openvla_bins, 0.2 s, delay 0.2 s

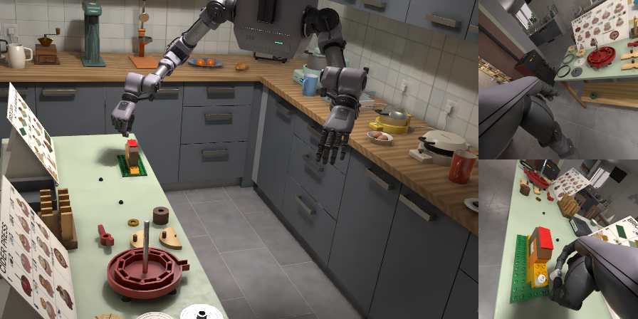R -460 -97 2066, -10 91 40, -27 36 -89, 4, tips 15 32 108, 22 57 109, 5 45 63, -12 43 55, -28 39 51. L 258 -21 1490, -10 91 40, 41 -33 85, 96, tips 15 12 123, 26 -105 124, 5 -106 125, -16 -106 122, -40 -102 103. Base. Camera 1730, 10 -91 -40

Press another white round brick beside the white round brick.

128 129 128 128 128 128 0 128 128 128 128 128 128 128 128 128 128 128 128 128 128 128 128 128 128 128 128 128 255 128 128 128 128 128 128 128 128 128 128 128 128 128 128 128 128 128 128
